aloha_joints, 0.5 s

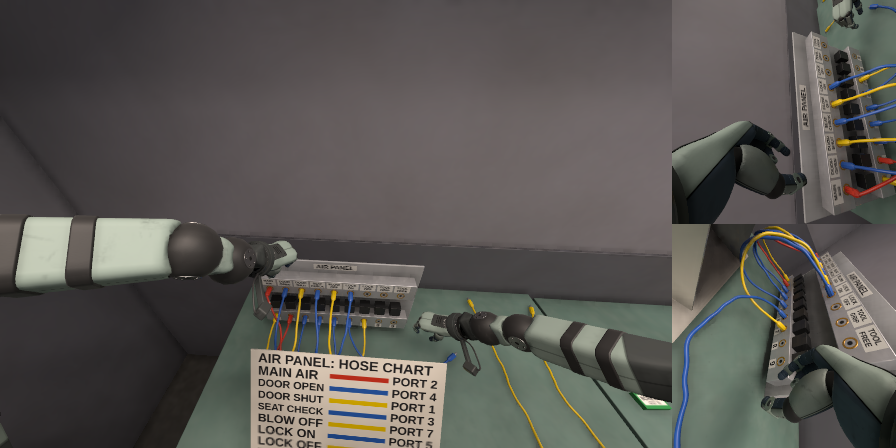R joints 105 50 38 98 6 -7 -109, 524 -216 939, 21 -3 -98, 43 90 7, 17, tips 13 19 105, 13 60 105, 5 37 62, -8 34 55. L joints 154 37 41 128 43 11 -55, 497 179 1201, 35 32 -88, -77 63 -7, 17, tips 12 -19 105, 13 -60 105, 5 -36 62, -8 -34 55. Torso joints 844. Base. Camera 142 9 1594, 81 9 -58, 11 -99 0
[2.696, 0.637, 0.712, 2.238, 0.752, 0.194, -0.952, 0.21, 0.012, -0.019, 0.105, 0.013, -0.060, 0.105, 0.005, -0.036, 0.062, -0.008, -0.034, 0.055, 1.827, 0.871, 0.662, 1.715, 0.106, -0.114, -1.900, 0.21, 0.013, 0.019, 0.105, 0.013, 0.060, 0.105, 0.005, 0.037, 0.062, -0.008, 0.034, 0.055, 0.844, 0.000, 0.000, 0.000]

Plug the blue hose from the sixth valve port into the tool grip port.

[2.691, 0.635, 0.707, 2.241, 0.747, 0.205, -0.952, 0.22, 0.012, -0.018, 0.105, 0.013, -0.060, 0.105, 0.005, -0.036, 0.063, -0.008, -0.034, 0.054, 1.821, 0.956, 0.659, 1.699, 0.136, -0.088, -1.855, 0.21, 0.013, 0.019, 0.105, 0.012, 0.060, 0.105, 0.005, 0.037, 0.062, -0.008, 0.034, 0.054, 0.847, 0.000, 0.000, 0.000]
